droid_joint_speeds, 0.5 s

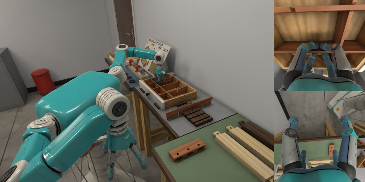R joints 96 64 -50 101 -70 115 155, 427 -247 248, 0 0 -100, 0 100 0, 126, tips 0 -73 123, 72 0 123, 0 72 123, -72 0 123. L joints 102 138 -110 115 -85 83 -92, 204 626 54, -2 5 -100, 8 -100 -5, 11, tips 0 12 122, 12 0 123, 0 -12 123, -12 0 123. Torso joints 331. Base. Camera 679 -535 710, -45 74 -50, 88 47 -10

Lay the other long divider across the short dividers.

[0.00, 0.00, 0.00, 0.00, 0.00, 0.00, 0.00, 0.00, 0.000, 0.000, 0.000, 0.000, 0.000, 0.000, 0.000, 0.000, 0.000, 0.000, 0.000, 0.000, 0.06, 0.02, 0.12, -0.02, 0.04, 0.18, -0.01, 0.70, 0.000, 0.025, 0.002, 0.025, 0.000, 0.002, 0.000, -0.026, 0.000, -0.026, 0.000, 0.001, 0.001, 0.000, 0.000, 0.000]
